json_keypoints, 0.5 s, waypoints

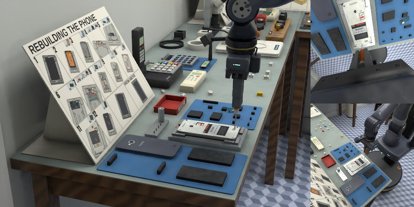R 426 34 105, 0 0 -100, 6 -100 0, 13. Base. Camera 253 1055 537, 32 -86 -39, -94 -34 -2
{"arm": {"points": [425.7, 33.9, 225.1, 425.2, 50.5, 105.1, 427.1, 17.1, 105.1]}, "base": [0.0, 0.0, 0.000]}

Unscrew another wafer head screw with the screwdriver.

{"arm": {"points": [426.8, 53.1, 224.0, 435.4, 58.9, 104.1, 418.3, 48.5, 104.0]}, "base": [0.0, -0.2, 0.000]}
